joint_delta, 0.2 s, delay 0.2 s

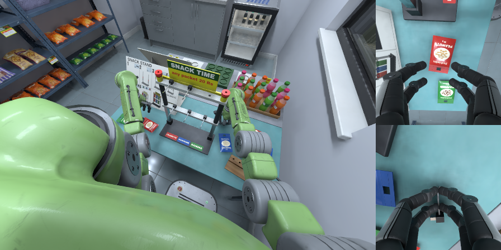R joints -19 36 31 16 31 -100 18, 618 -11 17, 0 0 -100, 85 53 0, 0, tips 19 -6 146, 18 7 146, -18 7 146, -18 -7 145. L joints 39 -18 84 43 53 -139 14, 405 464 123, 0 0 -100, -100 0 0, 45, tips 18 31 146, 18 -30 146, -18 -30 146, -18 30 146. Torso joints 672. Base. Camera 96 29 753, 47 20 -86, 40 -92 0

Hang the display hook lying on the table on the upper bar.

R500484526519518461518501t499522487i500471482m500470481r500528482 L500500500500500500500499t500500500i500500500m500500500r500499500 B500500500
